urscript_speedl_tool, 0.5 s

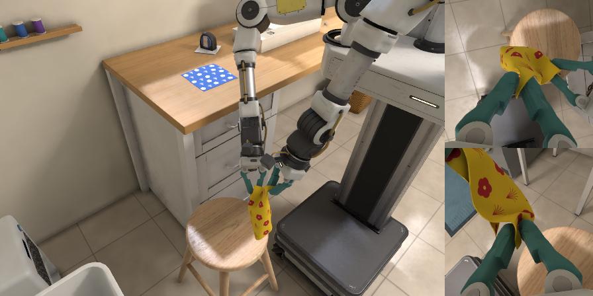R 84 618 531, 2 54 -84, -100 -1 -3, 1. L 122 544 472, -38 92 -9, -24 -1 97, 1. Camera 1332, -1 66 75, 100 1 0

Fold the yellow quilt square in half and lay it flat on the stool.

speedl(in_tool([-0.029, 0.032, -0.057, 0.41, -0.39, -0.32]), a=5) # right
rq_move(255) # right
speedl(in_tool([-0.025, 0.042, 0.032, -0.20, 0.01, 0.44]), a=5) # left
rq_move(255) # left
